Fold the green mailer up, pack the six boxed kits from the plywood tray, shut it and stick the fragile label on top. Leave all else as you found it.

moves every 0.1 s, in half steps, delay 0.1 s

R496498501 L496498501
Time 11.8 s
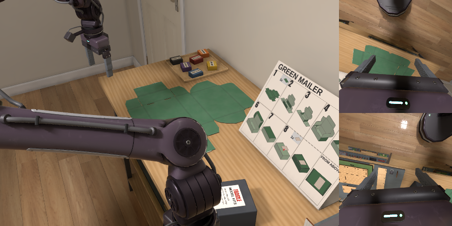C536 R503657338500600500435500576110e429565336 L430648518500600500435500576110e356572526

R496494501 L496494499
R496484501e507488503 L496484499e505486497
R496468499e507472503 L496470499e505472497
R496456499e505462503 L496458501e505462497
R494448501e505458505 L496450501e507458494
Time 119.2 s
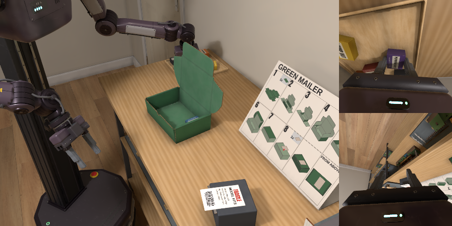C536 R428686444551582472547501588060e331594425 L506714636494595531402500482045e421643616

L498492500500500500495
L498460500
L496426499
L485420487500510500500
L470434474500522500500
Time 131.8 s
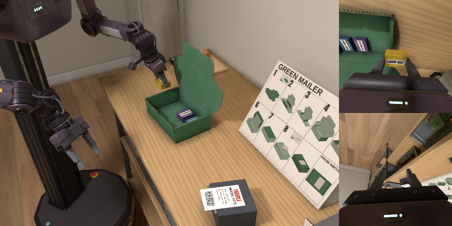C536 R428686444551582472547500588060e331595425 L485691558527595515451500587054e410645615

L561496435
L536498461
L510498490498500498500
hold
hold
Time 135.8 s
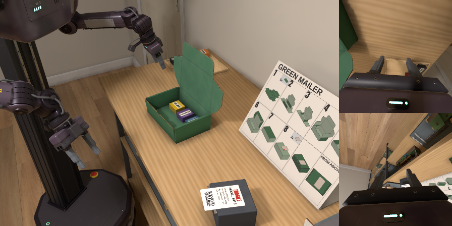C536 R428686444551582472547500588060e331595425 L478692605528595513456500590061e379640619

L526504599500504500500e532520462
L528504596502504500500e545520480
L532504595502504500500e553516498
L535502599500504500500e560510513
L535502601500504500500
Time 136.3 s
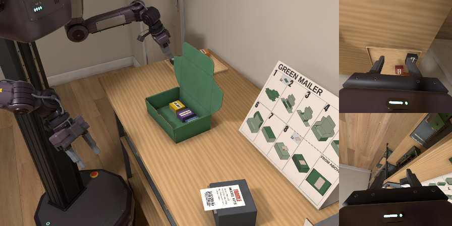C536 R428686444551582472547500588060e331595425 L487694631529595512460500592061e388646609

L534506597500504500500
L530514586500504500500
L519536557
L509552529
L500538510
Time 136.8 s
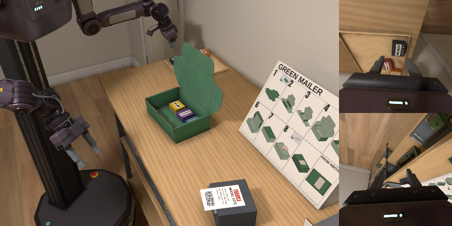C536 R429686444551582472547501588060e331594425 L495700653528595510463501593061e400644620

hold
hold
L498498498
hold
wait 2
L496498499
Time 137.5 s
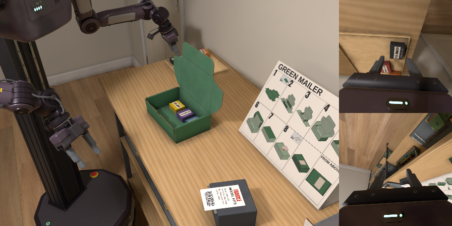C536 R428686444551582472547501588060e331595425 L495703653529595511463501593061e399643623

hold
hold
hold
L498522502
L501546506500502500500
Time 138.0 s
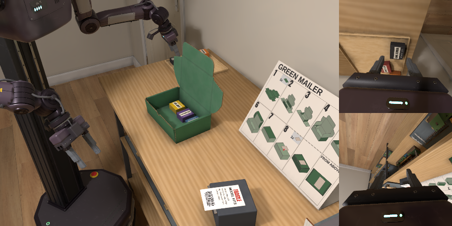C536 R428686444551582472547500588060e331595425 L495704653529595511463501593061e399643623

L499546506
L498532502
L498518500
hold
hold
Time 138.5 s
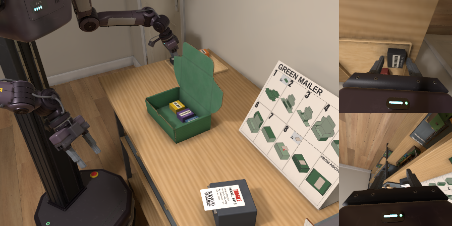C536 R428686444551582472547501588060e331594425 L495713654529595511464500593061e398641626

L498498498500500500479
hold
hold
hold
hold
hold
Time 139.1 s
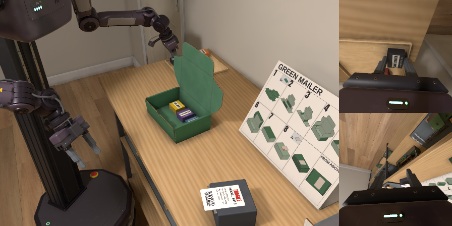C536 R428686444551582472547501588060e331595425 L495713654529595511464500593045e398641626

L498492500500500498495
L500456500
L499420494
L489418470500498502500
L479434443500496502500
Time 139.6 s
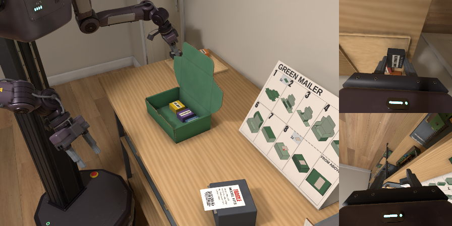C536 R428686444551582472547501588060e331595425 L494700651529595511464501593045e398643621

L468460421500496500500
L461482408500496500500
L458490405500496500500
L460492404500494500500
L462492404500494500500
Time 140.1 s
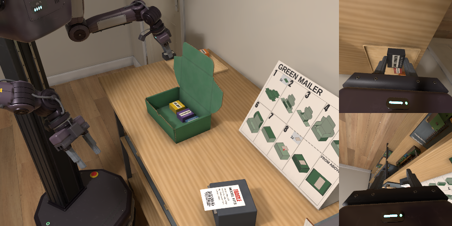C536 R428686444551582472547500588060e331595425 L486694629529595513460500592045e389645610

L462492404498496500500
L464494406498496500500
L468496403500496500500
L473494397500496500500
L479492396498496498500
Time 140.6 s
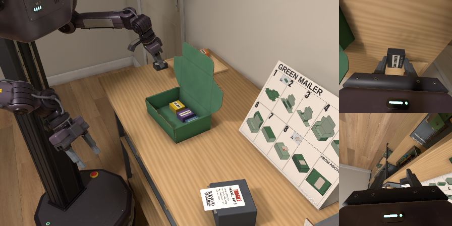C536 R428686444551582472547500588060e331595425 L475692598528595515455499589045e379638623

L486494394498496498500
L491498397498496500500
L497498398e574526483
L505496396498498500500
L515498396
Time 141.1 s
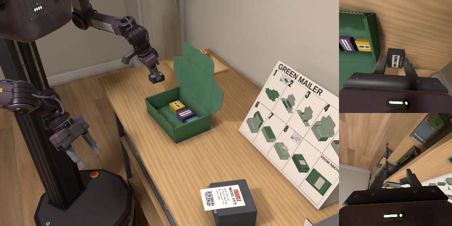C536 R428686444551582472547500588060e331595425 L474691572528595515452500588045e394640628

L524500398
L533500400
L538500403
L540500407500500500500
L540498407
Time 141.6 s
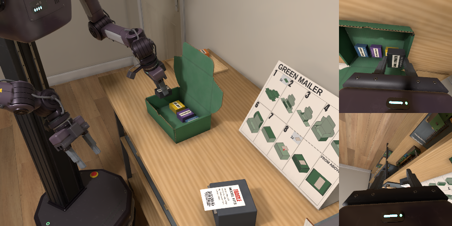C536 R428686444551582472547500588060e331595425 L482691544527595515451500587045e415646611

L539498409
L539498411
L538496407
L533494411
L519494447498500498500
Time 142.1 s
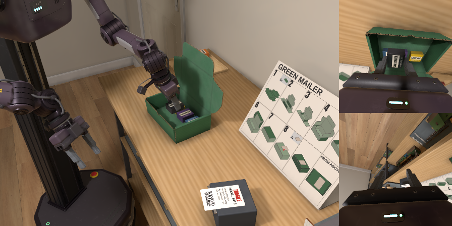C536 R428686444551582472547500588060e331594425 L494691517527595516451499587045e432643588

L505496485
hold
hold
hold
hold
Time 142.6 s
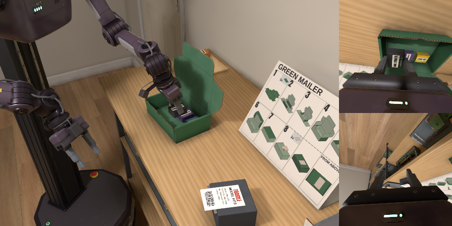C536 R428686444551582472547500588060e331594425 L495691513528595515451501587045e436641583

L500500502
L501500504
hold
hold
hold
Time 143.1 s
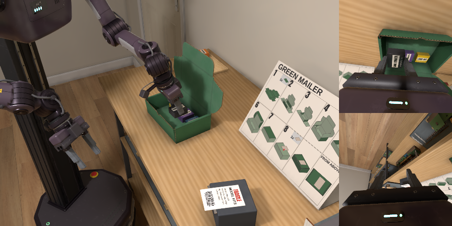C536 R428686444551582472547500588060e331594425 L496691513528595515451500587045e436641583

hold
L507536505
L513572505
L510584508
L504578507498502500500
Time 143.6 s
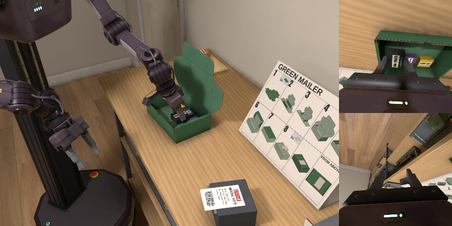C536 R428686444551582472547500588060e331594425 L498701513527595515451500587045e437640582

L501562504e514490489
L498542502500500500514
L499520504500500500506
hold
hold
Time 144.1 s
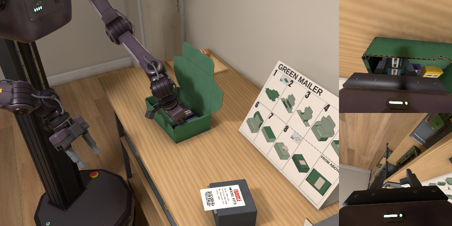C536 R428686444551582472547500588060e331594425 L498714514527595515452500588058e439638581

L500494502
L500468500
L500438502498500500511
L495416513
L489410531
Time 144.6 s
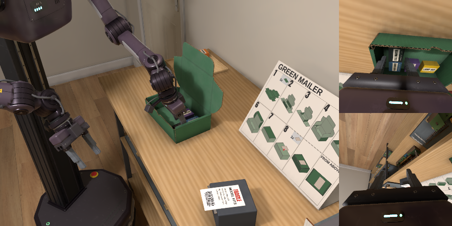C536 R428686444551582472547500588060e331594425 L498705514527595514452501588051e439639582

L473436563
L461470591
L458488604
L460494605
L459500601
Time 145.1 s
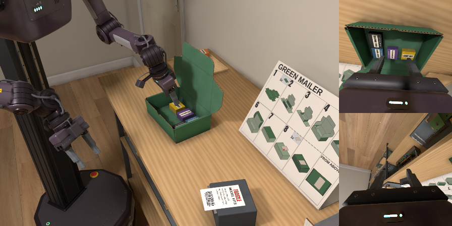C536 R428686444551582472547500588060e331594425 L489692537527595514452501588062e422646603

L457500600
L457494600
L457490602502498500500
L462494603e426484554
L468496604
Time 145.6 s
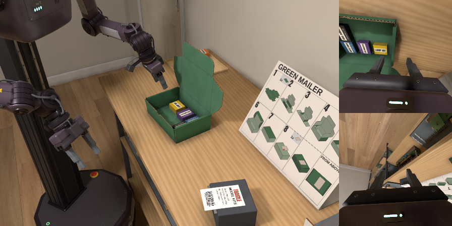C536 R428686444551582472547500588060e331594425 L477691565528595514451501587062e402643622

L478500603
L491502605
L506502609500498500500
L519502613
L532502606502498500500
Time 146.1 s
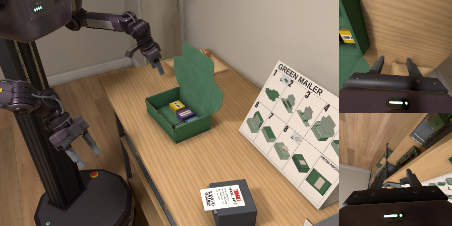C536 R428686444551582472547500588060e331595425 L476691592527595514451501587062e384639625

L542504597
L554506586500498500500
L561506580e560524468
L567504579502498500500e574518490
L568504583e576512501
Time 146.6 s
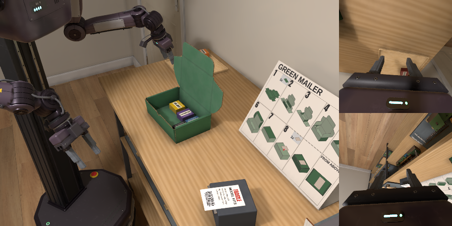C536 R428686444551582472547500588060e331595425 L492693619527595515450500586062e391646610

L566504583500498500500e577506513
L568504581
L568506581500498498500
L570506583
L567504579502498500500
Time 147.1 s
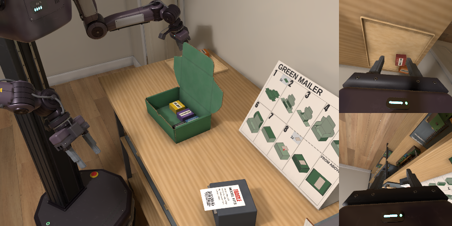C536 R428686444551582472547500588060e331595425 L511695642527595515448501586062e412644617

L559506571
L542530550
L523548528
L507534511
hold
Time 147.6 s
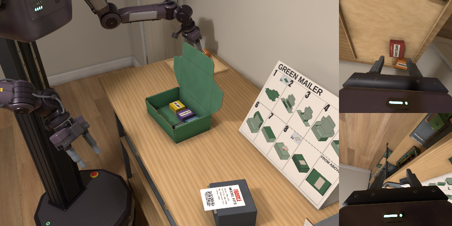C536 R429686444551582472547501588060e331594425 L522703654526595516448500585062e423639625

hold
L498500498
hold
L498498500500498500500
hold
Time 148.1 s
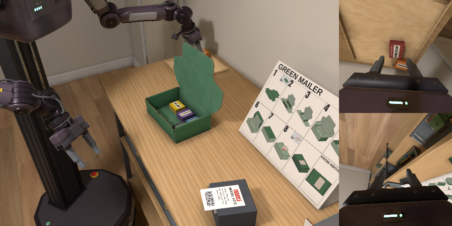C536 R428686444551582472547501588060e331595425 L522703654526595516447500585062e423639626

hold
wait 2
L496498499
L495498497
hold
hold
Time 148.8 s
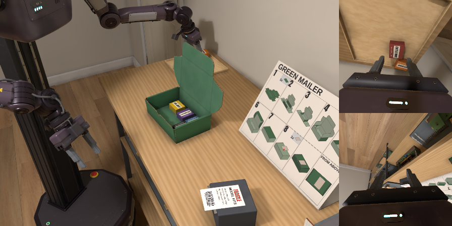C536 R428686444551582472547501588060e331595425 L521703653526595516447500585062e422639625

L498496500
hold
L496512501
L495536503
L497546503
L498540502
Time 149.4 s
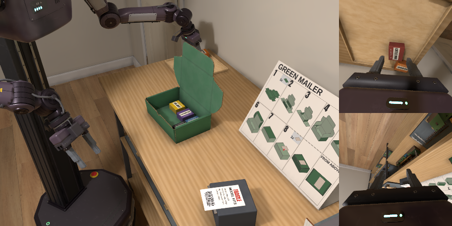C536 R428686444551582472547501588060e331595425 L521707654526595516447500585062e422639626

L500524500
hold
hold
L496498501500500500478
hold
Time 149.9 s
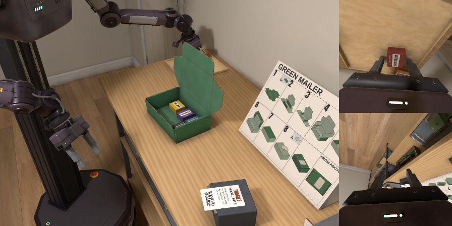C536 R429686444551582472547501588060e331594425 L521713654526595516447500585062e423638627

hold
hold
hold
hold
hold
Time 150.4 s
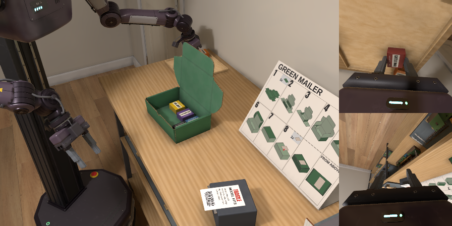C536 R428686444551582472547501588060e331594425 L521713654526595516447500585045e423638627

hold
L498492498
L496458499
L489422496
L477420479
L464436457500502500500
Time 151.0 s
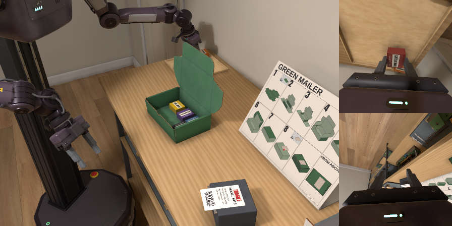C536 R429686444551582472547501588060e331594425 L520704654526595516447500585045e421639625

L449458436e454524461
L437478422e444522459
L431490419
L429496422498502500500
L429498424
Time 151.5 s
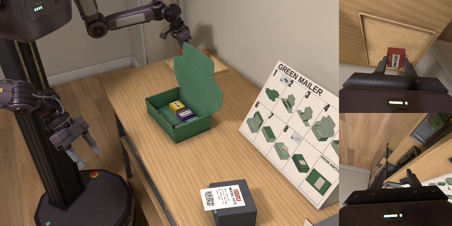C536 R428686444551582472547501588060e331595425 L506694636527595516448500585045e407646615

L431498423
L435494422
L437492420500502500500
L435494422
L438496424
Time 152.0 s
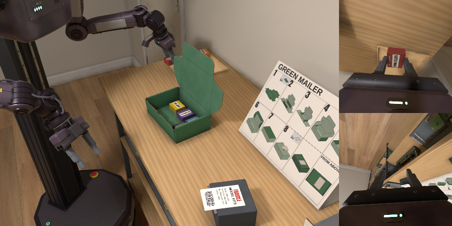C536 R428686444551582472547500588060e331595425 L488693614527595516449500586045e387644612

L447496418
L455496410498502500500
L466498405
L478498402
L488500400500502500500
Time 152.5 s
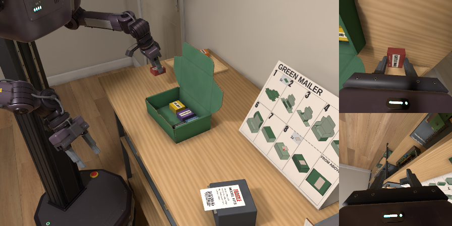C536 R428686444551582472547500588060e331595425 L474692587527595515450500586045e387638629

L497502396e576524481
L507498396498502500500e573532453
L518494399
L525494404
L530496407
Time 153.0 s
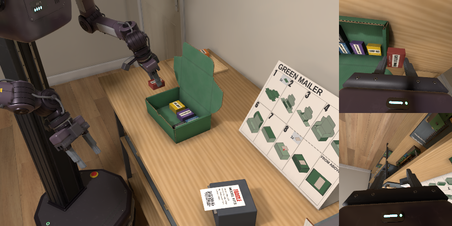C536 R429686444551582472547500588060e331595425 L475691561527595515451500587045e404643622

L533498411
L535498410
L537496408
L535496410
L521496446
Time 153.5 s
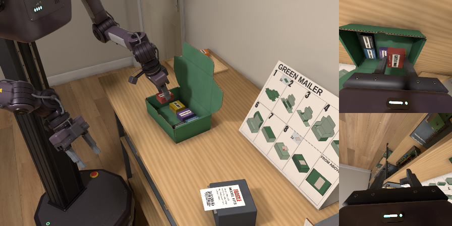C536 R428686444551582472547500588060e331594425 L486691532527595515451500587045e426645598

L505496485
hold
hold
hold
L500500502
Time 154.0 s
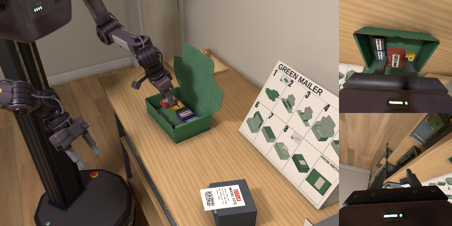C536 R428686444551582472547500588060e331594425 L487690527527595515451501587045e427645596

L502502502
L503502503
hold
hold
hold
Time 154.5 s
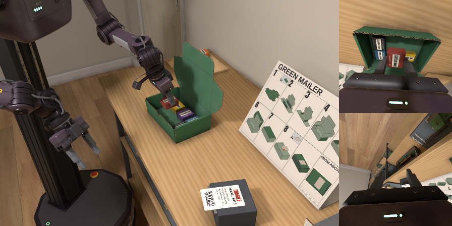C536 R428686444551582472547500588060e331594425 L488691527527595515451501587045e427645596

hold
L500536502
L500572502
L500580502
L502574500
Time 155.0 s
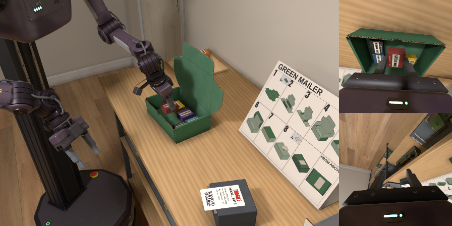C536 R428686444551582472547500588060e331594425 L488701527527595515451500587045e429644597

L500560502
L499542504500500500515
L499522504500500500507
L498506502
hold
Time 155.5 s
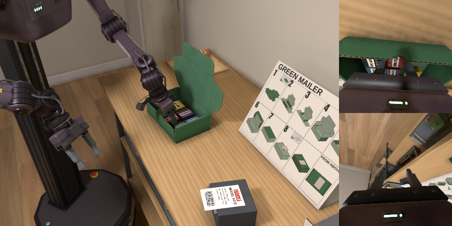C536 R428686444551582472547500588060e331594425 L489714527527595516451500587051e432643597

hold
hold
L498494502
L498468502
L497438503
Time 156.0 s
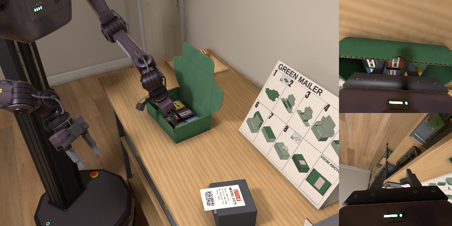C536 R428686444551582472547500588060e331594425 L488714527527595515451500587052e431643597

L494420508
L490416521500502500521
L479436554
L468464583
L461486599
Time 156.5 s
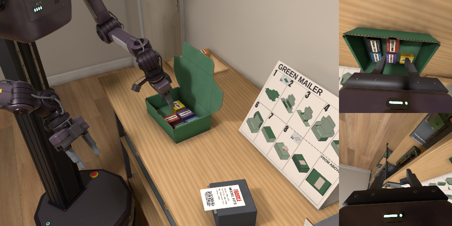C536 R428686444551582472547500588060e331594425 L486694533528595515451501587052e424645602

L458496604e436494572
L459500601e436488570
L465498600502500500500e435482568
L475496598502502498500e438476561
L484496600502504498500
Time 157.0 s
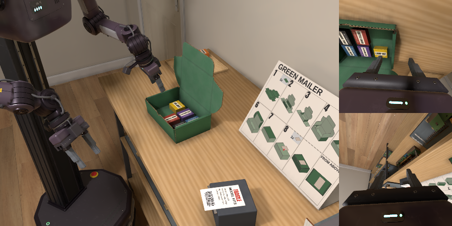C536 R428686444551582472547500588060e331595425 L475692560528595515452501588073e406643623

L492496602502504498500
L500496607503504495500
L509498605503506495500
L521498600503506493500
L530498596503506493500
